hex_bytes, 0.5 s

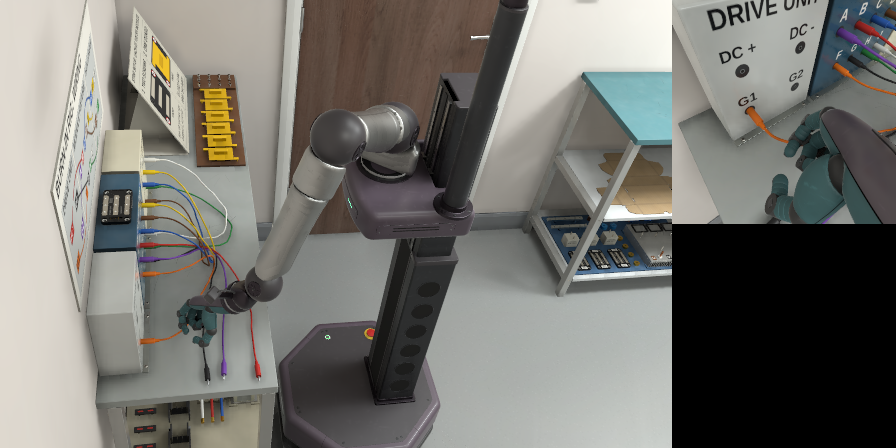R -184 1216 899, -30 85 -43, -71 11 70, 11, tips 18 29 107, 18 65 108, 7 44 74, -10 40 66, -22 40 59. Base. Camera 1295, 7 68 73, 99 -11 0

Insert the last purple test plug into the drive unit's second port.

6DA6808159D77AC3C2E24800800800800800800800800800800800800800800800800800800
